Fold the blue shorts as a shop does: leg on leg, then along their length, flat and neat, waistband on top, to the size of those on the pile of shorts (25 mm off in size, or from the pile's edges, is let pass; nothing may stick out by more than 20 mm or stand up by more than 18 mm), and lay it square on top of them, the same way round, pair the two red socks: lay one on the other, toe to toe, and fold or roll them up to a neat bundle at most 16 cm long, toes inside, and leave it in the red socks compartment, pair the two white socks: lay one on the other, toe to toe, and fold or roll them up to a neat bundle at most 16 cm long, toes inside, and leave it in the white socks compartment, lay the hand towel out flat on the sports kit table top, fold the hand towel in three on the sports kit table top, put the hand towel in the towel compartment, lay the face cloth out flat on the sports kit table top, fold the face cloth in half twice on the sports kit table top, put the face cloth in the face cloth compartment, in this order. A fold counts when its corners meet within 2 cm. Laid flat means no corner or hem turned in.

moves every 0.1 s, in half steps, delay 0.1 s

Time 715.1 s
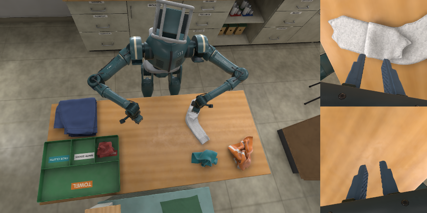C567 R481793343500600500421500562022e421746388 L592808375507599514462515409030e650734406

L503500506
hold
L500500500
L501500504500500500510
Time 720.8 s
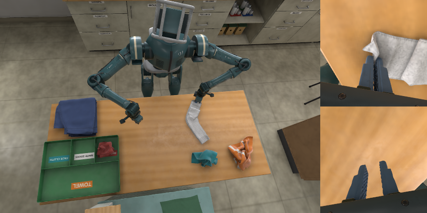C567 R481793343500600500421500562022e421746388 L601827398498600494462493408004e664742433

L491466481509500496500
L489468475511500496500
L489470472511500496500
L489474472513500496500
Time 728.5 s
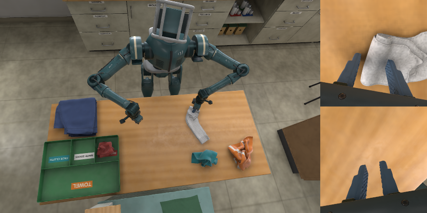C567 R481793343500600500421500562022e421746388 L596828380494599486462485409045e659743422

L500506498
L500506498
L500506500
hold
L500506500
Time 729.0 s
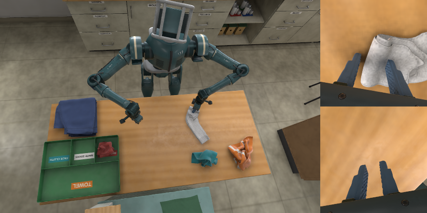C567 R481793343500600500421500562022e421745388 L596829380494599486462485409045e659744421

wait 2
L500506498500498500460
L497506496500498500460
L496506491498500500460
L497506492
L497506494
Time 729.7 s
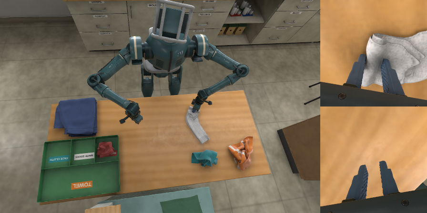C567 R481793343500600500421500562022e421746388 L595829379494599484462483409024e658744420

L497506494
L497508494
L497506492
L496506491
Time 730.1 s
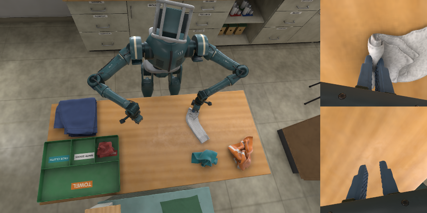C567 R481793343500600500421500562022e421746388 L594829377494599484462483409007e658744419

L497506492
hold
hold
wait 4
L500492500504498499500
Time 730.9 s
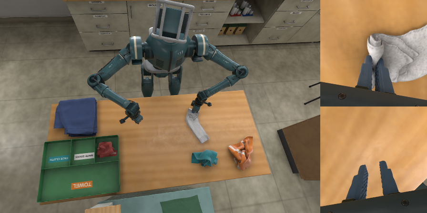C567 R481793343500600500421500562022e421745388 L594828376494599485462484409007e657744418

L500484500506496499500
L499476496508494497500
L499468494509492496500
L500464490510488498500
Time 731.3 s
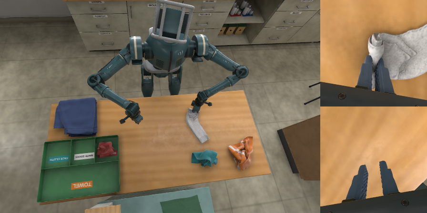C567 R481793343500600500421500562022e421746388 L594825375496599488465487407007e657743417

L501466486510484498500
L502468479511482496500
L500468478511480496500
L500472476512478498500
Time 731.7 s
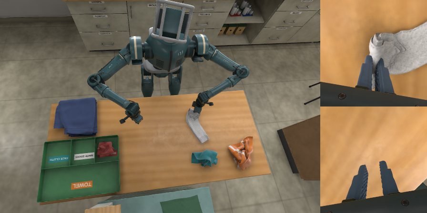C567 R481793343500600500421500562022e421745388 L594818372499600495475495403007e655740414

L501476473512476498500
L501482469514474498500
L500486465516472499500
L500490464516472499500
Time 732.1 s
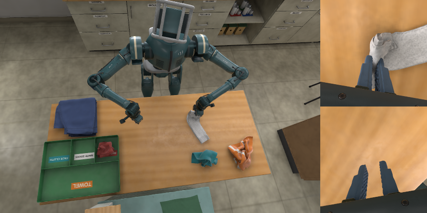C567 R481793343500600500421500562022e421745388 L594813367501600504492504400007e652738409

L502494463516472499500
L502502467516474501500
L503506469517474503500
L503510469515474503500
